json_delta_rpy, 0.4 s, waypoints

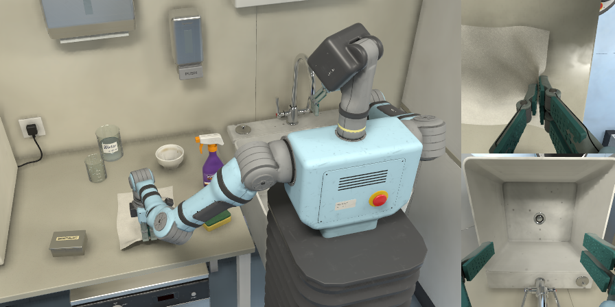R 553 -212 1126, 0 0 -100, 0 100 0, 120. L 346 475 899, 2 2 -100, -100 4 -2, 2. Camera -833 472 2077, 78 -18 -60, -24 -97 -2

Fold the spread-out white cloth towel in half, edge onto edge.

{"right": {"position": {"x": -0.5, "y": 0.0, "z": 0.3}, "rotation": {"roll": -0.1, "pitch": -0.1, "yaw": 0.0}}, "left": {"position": {"x": -78.2, "y": 4.1, "z": 27.1}, "rotation": {"roll": -0.6, "pitch": 0.9, "yaw": -0.1}, "grip": 0.00}}
